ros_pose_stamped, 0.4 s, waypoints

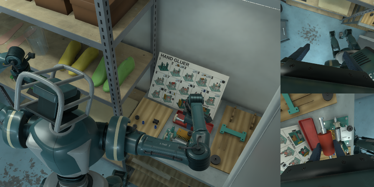R 287 -520 194, 5 -1 -100, -94 35 -5, 39. L 229 221 432, 0 0 -100, -34 -94 0, 110. Base. Camera -504 -402 1421, 61 10 -79, 14 -99 -2
right_pose: {position: {x: 0.2874, y: -0.5195, z: 0.1944}, orientation: {x: -0.570, y: 0.821, z: -0.019, w: 0.016}}
right_gripper: {position: 0.0392}
left_pose: {position: {x: 0.2291, y: 0.2211, z: 0.4320}, orientation: {x: -0.985, y: 0.173, z: 0.002, w: 0.000}}
left_gripper: {position: 0.1100}
base: {forward: 0.0000, left: 0.0000, turn_left: 0.000}

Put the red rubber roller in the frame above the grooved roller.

right_pose: {position: {x: 0.2532, y: -0.4777, z: 0.1807}, orientation: {x: -0.570, y: 0.821, z: 0.002, w: 0.002}}
right_gripper: {position: 0.0298}
left_pose: {position: {x: 0.2291, y: 0.2214, z: 0.4319}, orientation: {x: -0.985, y: 0.170, z: -0.002, w: 0.003}}
base: {forward: 0.0001, left: 0.0000, turn_left: 0.000}
